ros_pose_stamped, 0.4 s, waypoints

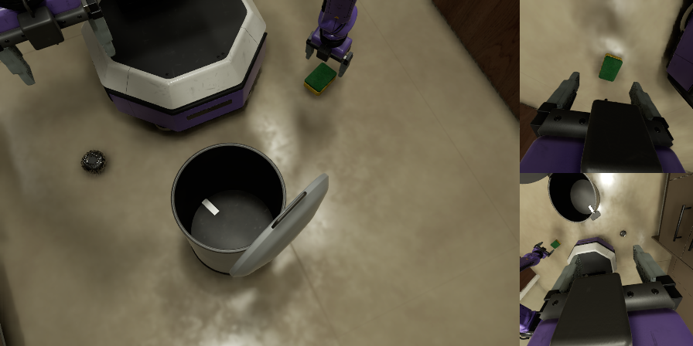R 462 -227 787, 0 0 -100, 0 -100 0, 94. L 292 341 205, -5 7 -100, -85 -53 0, 94. Camera 862 -158 1278, -30 17 -94, 42 91 3
right_pose: {position: {x: 0.4617, y: -0.2265, z: 0.7868}, orientation: {x: -1.000, y: 0.000, z: 0.000, w: 0.000}}
right_gripper: {position: 0.0940}
left_pose: {position: {x: 0.2916, y: 0.3413, z: 0.2046}, orientation: {x: -0.875, y: 0.483, z: 0.036, w: 0.018}}
left_gripper: {position: 0.0940}

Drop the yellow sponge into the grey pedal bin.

right_pose: {position: {x: 0.4615, y: -0.2265, z: 0.7869}, orientation: {x: -1.000, y: 0.000, z: 0.000, w: 0.000}}
left_pose: {position: {x: 0.2437, y: 0.3761, z: 0.0748}, orientation: {x: -0.833, y: 0.553, z: 0.026, w: 0.014}}
